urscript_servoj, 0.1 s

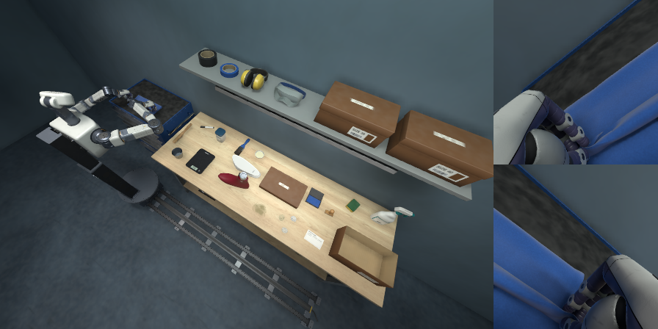R joints 86 37 -85 114 42 -84 79, 580 -95 99, 17 -1 -99, 99 -2 17, 1, tips 15 31 124, 20 47 125, 4 46 125, -12 47 122, -27 49 110. L joints 54 42 -45 117 35 -89 50, 582 185 97, 17 -1 -99, -99 2 -17, 0, tips 15 -37 124, 22 -51 126, 4 -51 125, -12 -47 122, -27 -48 109. Torso joints 673. Base. Camera -183 -1455 1342, 46 20 -87, 46 -88 5
servoj([1.4929, 0.6428, -1.4780, 1.9915, 0.7368, -1.4735, 1.3768]) # right
rq_move(253) # right
set_thumb([0.015, 0.031, 0.124]) # right
set_index([0.020, 0.047, 0.125]) # right
set_middle([0.004, 0.046, 0.125]) # right
set_ring([-0.012, 0.047, 0.122]) # right
set_little([-0.027, 0.049, 0.110]) # right
servoj([0.9375, 0.7366, -0.7839, 2.0469, 0.6047, -1.5558, 0.8717]) # left
rq_move(255) # left
set_thumb([0.015, -0.037, 0.124]) # left
set_index([0.022, -0.051, 0.126]) # left
set_middle([0.004, -0.051, 0.125]) # left
set_ring([-0.012, -0.047, 0.122]) # left
set_little([-0.027, -0.048, 0.109]) # left
set_torso([0.673])
set_base([0.000, 0.000, 0.0000])

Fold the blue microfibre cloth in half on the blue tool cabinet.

servoj([1.4652, 0.6549, -1.5012, 2.0433, 0.6194, -1.4744, 1.4407]) # right
rq_move(255) # right
set_thumb([0.017, 0.044, 0.120]) # right
set_index([0.020, 0.039, 0.121]) # right
set_middle([0.004, 0.043, 0.123]) # right
servoj([0.8839, 0.7698, -0.7894, 2.1029, 0.5235, -1.4914, 0.8977]) # left
set_thumb([0.017, -0.052, 0.119]) # left
set_index([0.020, -0.042, 0.122]) # left
set_middle([0.004, -0.048, 0.123]) # left
set_ring([-0.012, -0.048, 0.122]) # left
